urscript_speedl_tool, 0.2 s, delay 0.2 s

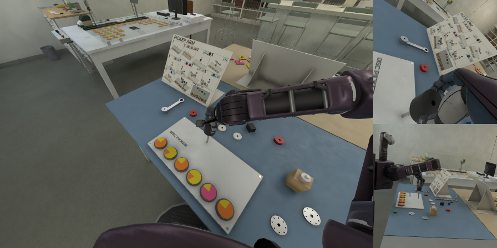R 93 373 298, 3 100 0, -10 0 100, 39, tips 13 12 105, 20 63 106, 5 64 105, -9 35 47, -18 35 43. Base. Camera 512, 0 78 63, 100 0 0

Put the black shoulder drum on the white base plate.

speedl(in_tool([0.000, -0.002, 0.034, 0.00, 0.00, 0.00]), a=5)
rq_move(178)
set_thumb([0.000, 0.000, 0.000])
set_index([0.000, 0.000, 0.000])
set_middle([0.000, 0.000, 0.000])
set_ring([0.000, 0.000, 0.000])
set_little([0.000, 0.000, 0.000])
set_base([0.000, 0.000, 0.00])
